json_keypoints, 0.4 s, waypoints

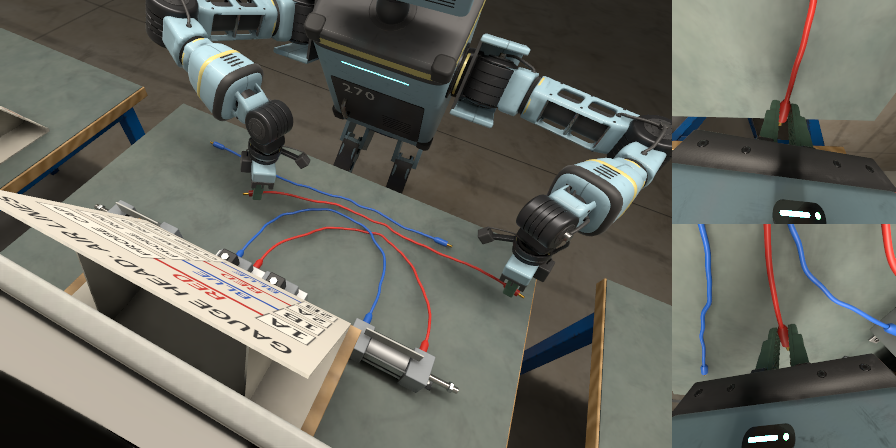R 481 -144 58, 13 -17 -98, 82 58 1, 14. L 441 463 57, 6 19 -98, -97 25 -1, 14. Base. Camera 920 220 739, -54 -19 -82, -43 90 8
{"right": {"points": [465.5, -123.6, 175.3, 467.8, -153.7, 57.9, 495.2, -134.4, 58.3]}, "left": {"points": [434.3, 440.3, 174.5, 424.8, 467.5, 56.8, 457.3, 459.1, 57.0]}, "base": [0.0, 0.0, 0.000]}

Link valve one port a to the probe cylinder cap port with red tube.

{"right": {"points": [497.9, -169.2, 241.2, 511.9, -192.8, 123.9, 524.8, -176.9, 124.0]}, "left": {"points": [472.1, 336.8, 240.1, 478.7, 362.2, 122.6, 495.2, 350.1, 122.7]}, "base": [-0.2, 0.0, 0.000]}
